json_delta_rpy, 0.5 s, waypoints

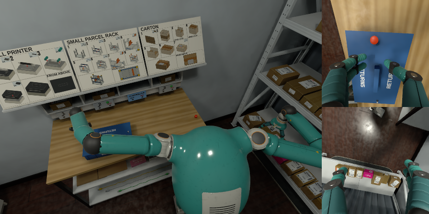R 199 -520 71, 0 0 -100, 87 50 0, 126, tips 0 -75 146, 12 74 147, -12 74 147. L 294 688 135, -2 0 -100, 99 12 -2, 39, tips 0 28 145, 12 -28 147, -12 -28 146. Base. Camera -365 265 1084, 67 -5 -74, -11 -99 -3

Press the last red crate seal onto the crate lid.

{"right": {"position": {"x": 0.0, "y": -0.1, "z": -0.1}, "index": {"index_x": 0.0, "index_y": -0.1, "index_z": 0.0}, "middle": {"middle_x": 0.0, "middle_y": -0.1, "middle_z": 0.0}}, "left": {"position": {"x": 58.6, "y": -195.7, "z": 3.0}, "rotation": {"roll": -0.5, "pitch": -0.1, "yaw": -2.5}, "grip": 0.32, "thumb": {"thumb_x": 0.0, "thumb_y": 0.5, "thumb_z": -0.1}, "index": {"index_x": 0.0, "index_y": -0.1, "index_z": 0.0}, "middle": {"middle_x": 0.0, "middle_y": -0.8, "middle_z": -0.1}}}
